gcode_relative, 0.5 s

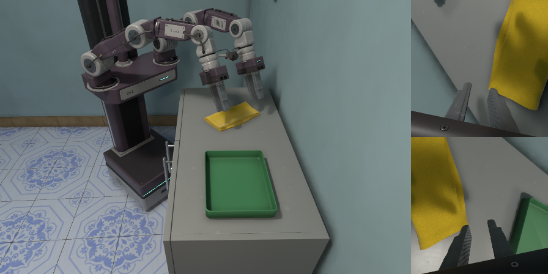R 655 -27 893, 49 -9 -87, 85 -15 50, 30. L 686 141 887, 47 -9 -88, -86 17 -47, 30. Camera 1194 -671 1421, -55 56 -62, 72 70 0

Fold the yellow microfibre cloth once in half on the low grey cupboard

T1 G91 G1 X-6.8 Y1.1 Z15.4 A0.0 B0.0 C0.0 S60.7
T2 G91 G1 X-5.9 Y1.3 Z15.2 A0.0 B0.0 C0.0 S60.8
